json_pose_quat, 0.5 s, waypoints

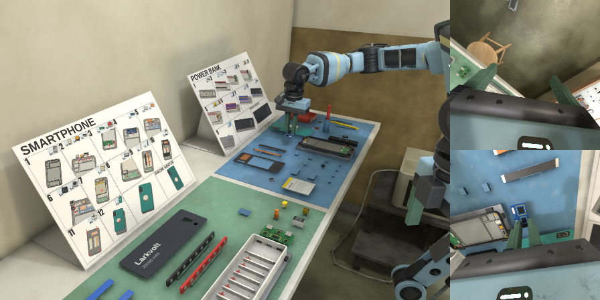R 504 -367 875, 1 0 -100, 93 -37 1, 13. L 290 389 1041, 0 0 -100, -25 97 0, 110. Base. Camera 529 855 1418, 16 -87 -46, -98 -17 0
{"right": {"position": [0.504, -0.367, 0.875], "rotation": [0.003, 0.828, 0.561, 0.002], "gripper": 0.013}, "left": {"position": [0.290, 0.389, 1.041], "rotation": [0.002, 0.128, -0.992, -0.001], "gripper": 0.110}, "base": [0.000, 0.000, 0.000]}

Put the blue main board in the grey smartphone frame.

{"right": {"position": [0.438, -0.368, 0.874], "rotation": [-0.001, 0.831, 0.556, 0.001], "gripper": 0.011}}
